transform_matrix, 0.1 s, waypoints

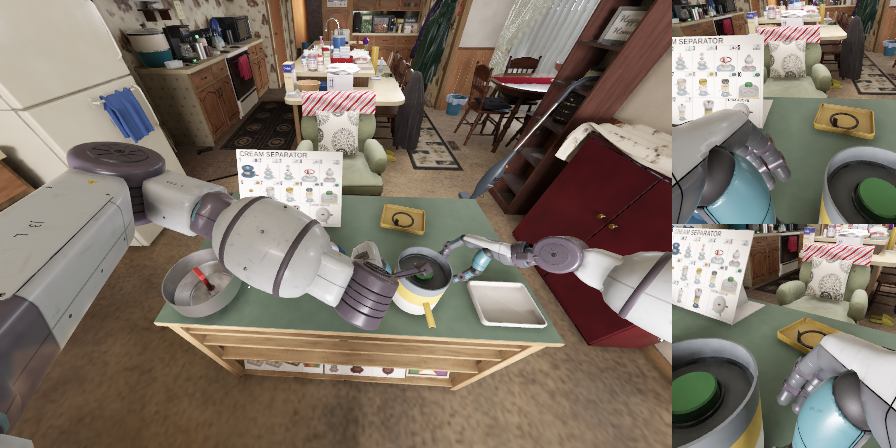R 584 -350 878, -10 49 -87, 98 21 0, 49, tips 21 23 153, 30 93 155, 6 93 155. L 517 -122 950, 17 -44 -88, -94 -34 -1, 50, tips 22 -23 154, 30 -93 155, 5 -93 154. Base. Head 0 45. Camera 190 0 1459, 71 0 -71, 0 -100 0
right matrix: -0.184 0.977 -0.103 0.584 0.848 0.211 0.487 -0.350 0.498 0.002 -0.867 0.878; gripper: 0.049; thumb: 0.021 0.023 0.153; index: 0.030 0.093 0.155; middle: 0.006 0.093 0.155
left matrix: 0.295 -0.940 0.169 0.517 -0.831 -0.340 -0.440 -0.122 0.472 -0.011 -0.882 0.950; gripper: 0.050; thumb: 0.022 -0.023 0.154; index: 0.030 -0.093 0.155; middle: 0.005 -0.093 0.154
base: 0.000 0.000 0.000
head: 0.002 0.784

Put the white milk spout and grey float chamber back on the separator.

right matrix: -0.197 0.975 -0.102 0.583 0.853 0.222 0.472 -0.349 0.482 0.006 -0.876 0.869; middle: 0.006 0.093 0.154
left matrix: 0.339 -0.921 0.193 0.513 -0.804 -0.390 -0.448 -0.130 0.488 -0.003 -0.873 0.931; thumb: 0.022 -0.022 0.154; middle: 0.005 -0.092 0.154
